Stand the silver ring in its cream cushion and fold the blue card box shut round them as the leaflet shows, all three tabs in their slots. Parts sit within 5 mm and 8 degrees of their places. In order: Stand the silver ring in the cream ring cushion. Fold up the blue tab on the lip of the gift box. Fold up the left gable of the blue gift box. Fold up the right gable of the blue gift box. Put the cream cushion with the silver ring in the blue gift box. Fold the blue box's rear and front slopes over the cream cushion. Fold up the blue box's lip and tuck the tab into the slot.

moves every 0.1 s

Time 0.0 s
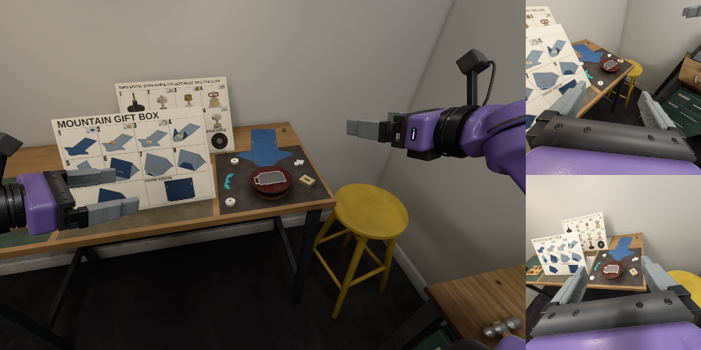C540 R555555355457535583590507544094e630593275 L442577331564539566571503430094e387538215

hold
R500497500 L500497500
R500491500e500491500 L500491500e500491500
R500482500e500482500 L500483500e500482500
R500474500e500475500 L500474500e500475500
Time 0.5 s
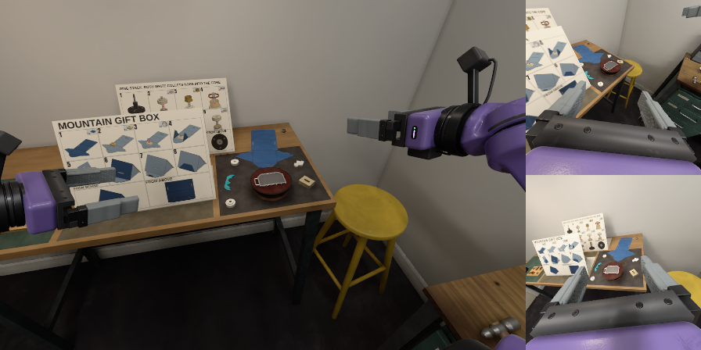C540 R555555355457534583590507544094e630593276 L442576331564539566571503430094e387538214

R500469499e500471502 L500469499e501472499
R500469499e500471502 L500469500e501472499
R500472500e500473501 L500472500e501473499
R500475500e500474500 L500474500e500474500
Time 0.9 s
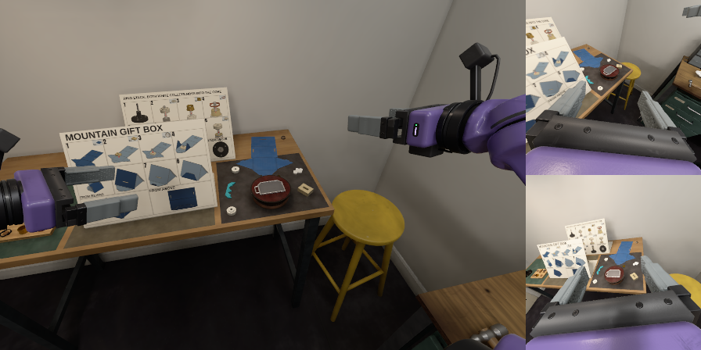C540 R555553355457534583590507544094e630592276 L442575331564539566571503430094e387538214

R500475500e500475500 L500474500e500474500
R500478500e500477498 L500477500e499476501
R500485500e500483496 L500485500e498482501
R500493500
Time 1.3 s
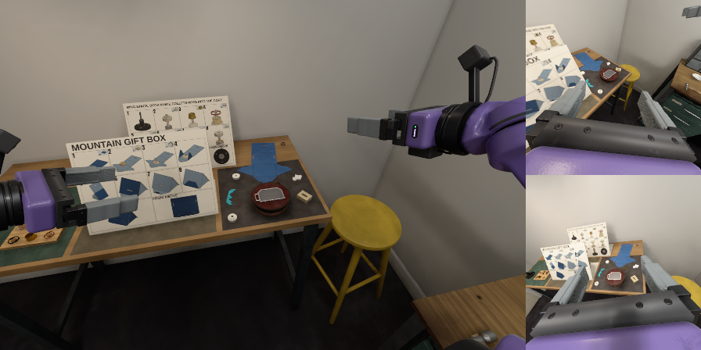C540 R555555355457535583590507544094e630593276 L442576331564539566571503430094e387538215

hold
hold
hold
hold
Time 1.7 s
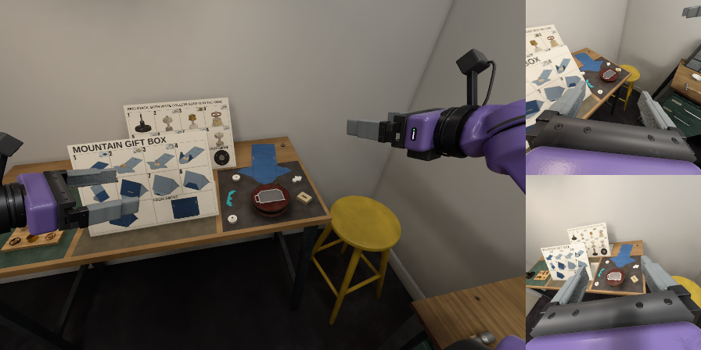C540 R555555355457535583590507544094e630593275 L442577331564539566571503430094e387538215

hold
R499499499
R496500499498499503500
R489500498496497508500
R481501495492495514500
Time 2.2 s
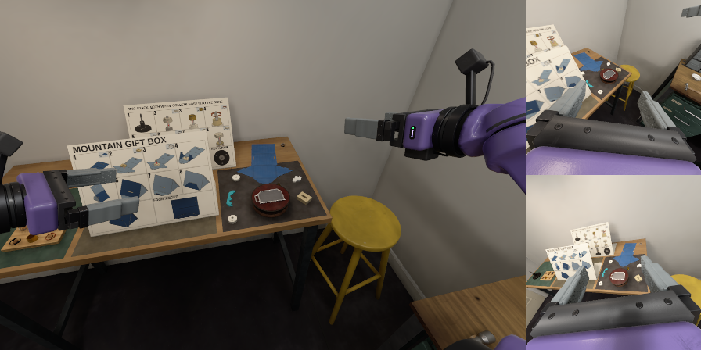C540 R553555355453534581588513545094e630593276 L442577331564539566571503430094e387538215

R473500492488493520500
R465499489483491526500
R459496485477489532500
R455492482471488538500e500489505
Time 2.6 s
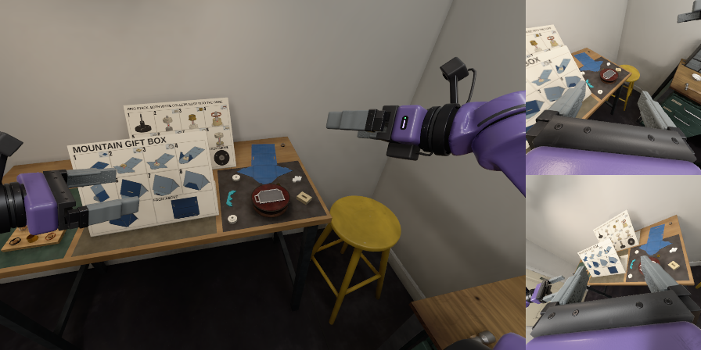C540 R540555351434533567572551546094e630591277 L442577331564539566571503430094e387538215

R454486479465488544500
R454479478458488548500
R458471479450488552500
R463464484442488554500
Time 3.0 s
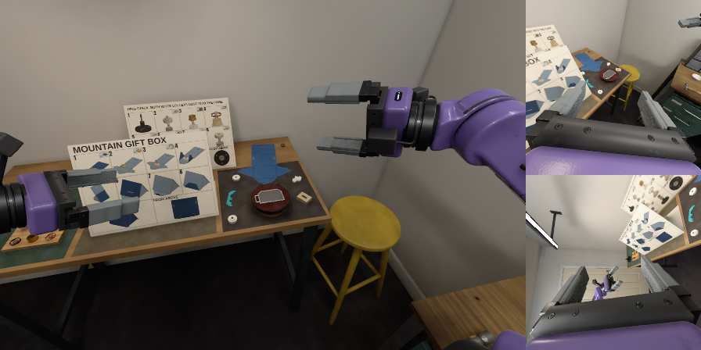C540 R525547343411516542522597511094e630587280 L442577331564539566571503430094e387538215

R471457492434488557500
R480454504427488559500
R490454520421489560500
R500460538416490561500
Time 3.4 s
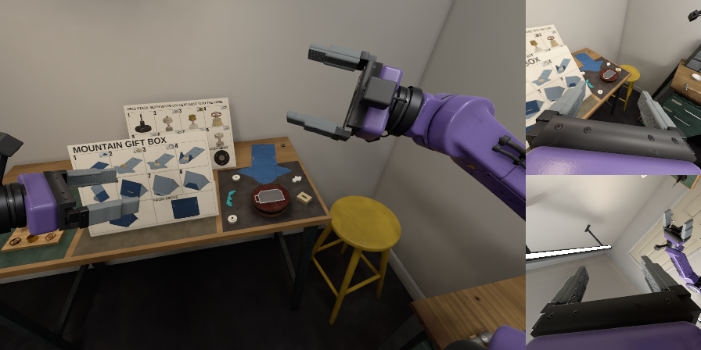C540 R518533344406485530469572438094e629583285 L442577331564539566571503430094e387538215

R510472556411491563500
R517490571408493564500
R523514582407496565500
R526540587406501566500
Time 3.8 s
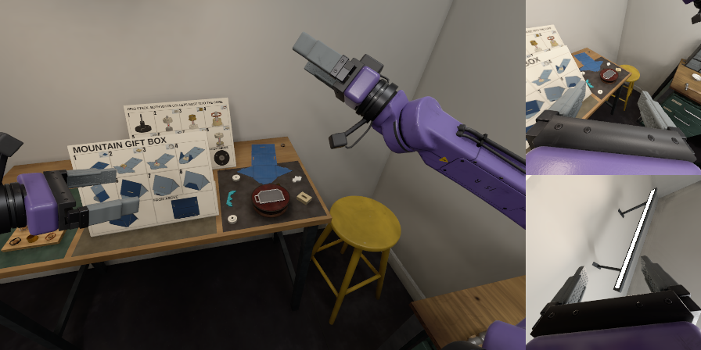C540 R523529370427465559473436428094e626578290 L442577331564539566571503430094e387538215

R528567583407507566500
R527593572408513566500
R526613555410521563500
R523625533413529559500e488495520
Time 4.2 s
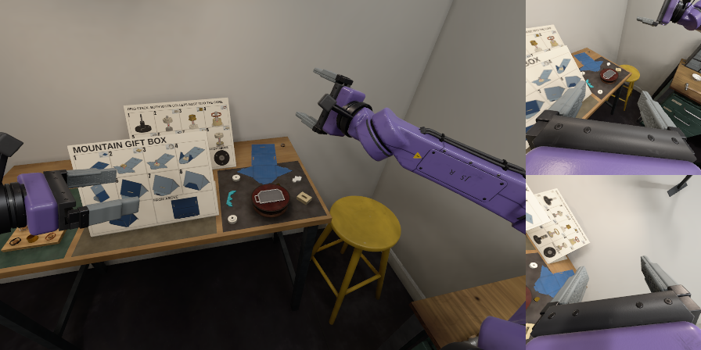C540 R532561395455507589541413528094e623574295 L442577331564539566571503430094e387538215

R521626509418536553500e487496519
R522618491425543546500
R526599482436549538500
R531579480448554529500
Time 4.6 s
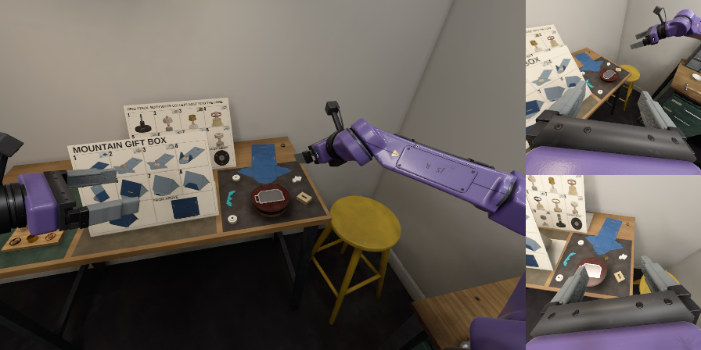C540 R541601393479565573592488537094e619573301 L442577331564539566571503430094e387538215

R533562480459557522500e487499517
R532551479467556517500
R528543477473554512500
R524535476477550509500
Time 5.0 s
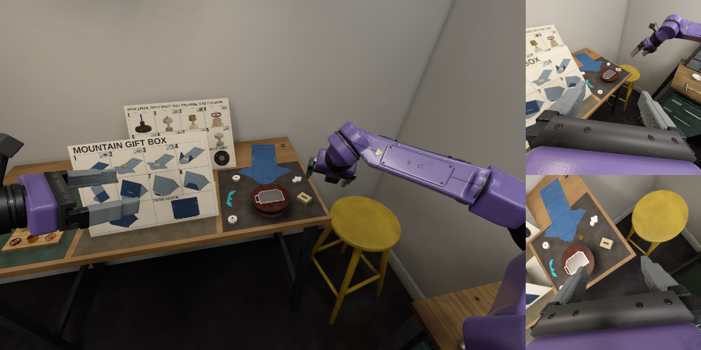C540 R551619386504589546595511471094e615573306 L442577331564539566571503430094e387538215

R519528475481546506500
R515522476484541503500e490501510
R511517478487535501500e491502509
R508514482489529500500e492503508
